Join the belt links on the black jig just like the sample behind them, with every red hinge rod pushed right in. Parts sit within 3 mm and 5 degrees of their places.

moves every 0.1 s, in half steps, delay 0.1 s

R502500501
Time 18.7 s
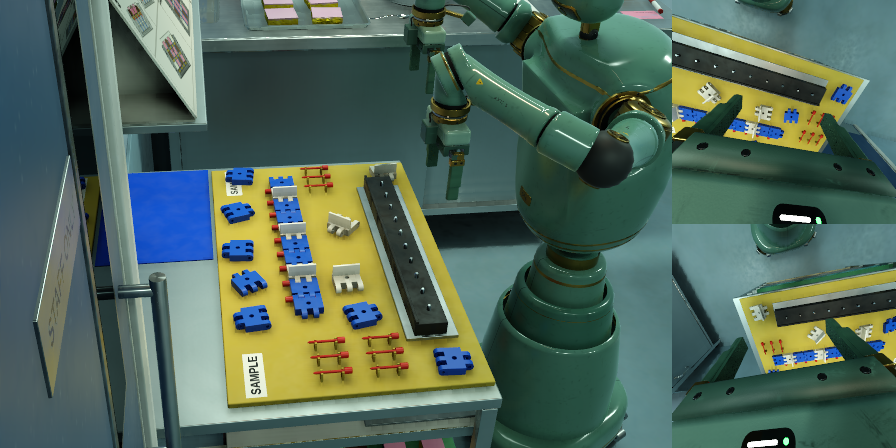C534 R554693682500600501520501402110e560651753 L557703595500600501521501402110e615667556

L500498500
L499498502501502503500
R500498500 L498496504502504505500
L493494506505506509500
L488490508506508511500e509500495
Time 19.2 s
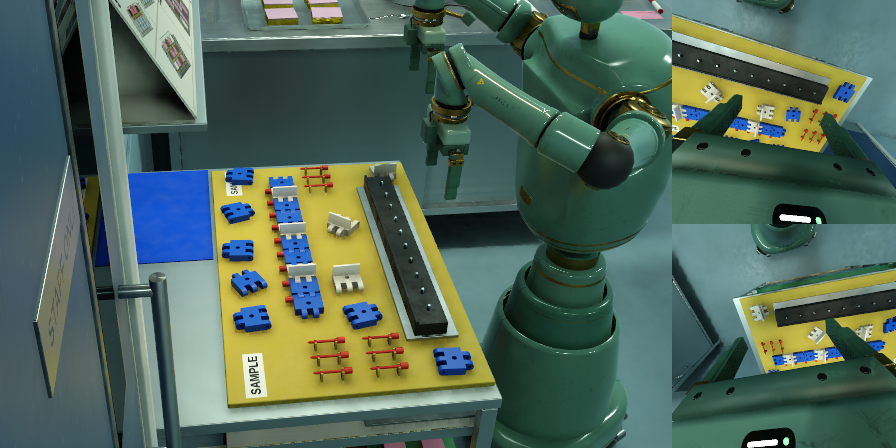C534 R554693682500600501520501402110e560651753 L556702596496600502519503402110e615668555

L485488509508510517500e511498494
L482484511508512521500e515500491
L477480511510516527500e518506489
L472474513510520531500e516508490
L465466513507522536500e518508489
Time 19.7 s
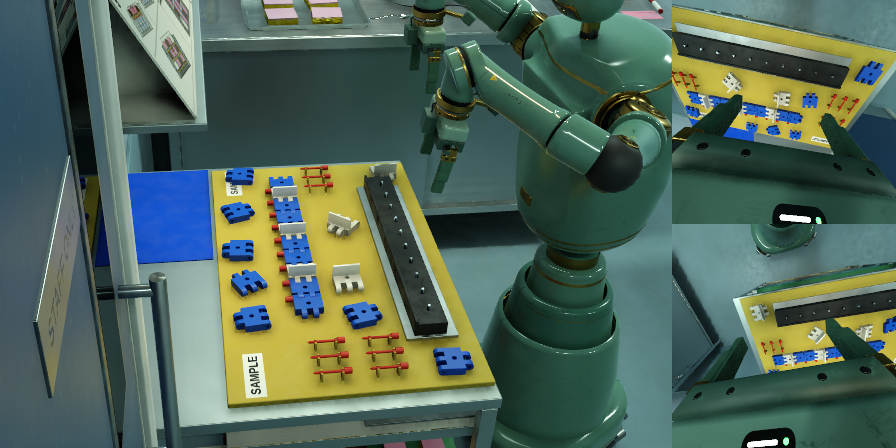C534 R554693682500600501520501402110e560651753 L550697599474596513502514401110e619669553

L463456514507524543500e521508488
L460448510504526548500e524510487
L459436508501528555500e526512486
L458428505496528562500e532514484
L458422500491526566500e534512485
